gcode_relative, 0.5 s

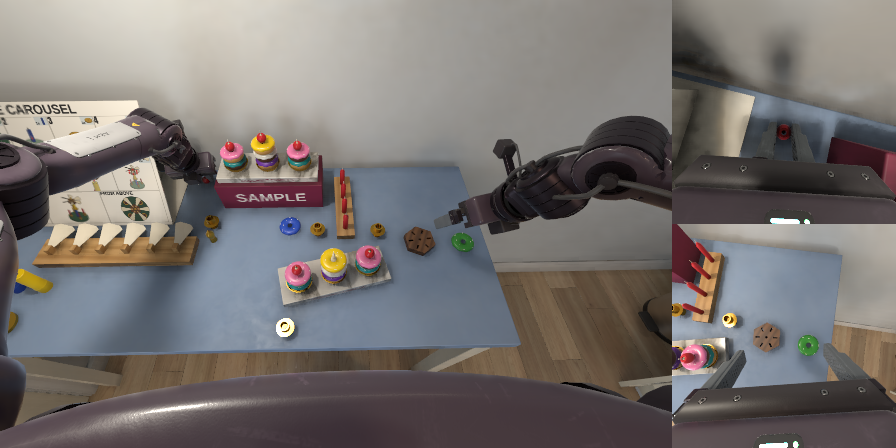R 457 -283 154, 41 10 -91, 22 -97 -1, 110. L 714 354 18, 42 6 -91, 14 -99 0, 20. Base. Head -2 56. Camera 127 -3 637, 55 -2 -83, -4 -100 0

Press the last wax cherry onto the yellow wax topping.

T2 G91 G1 X-3.9 Y-0.7 Z9.0 A0.0 B0.0 C0.0 S11.9
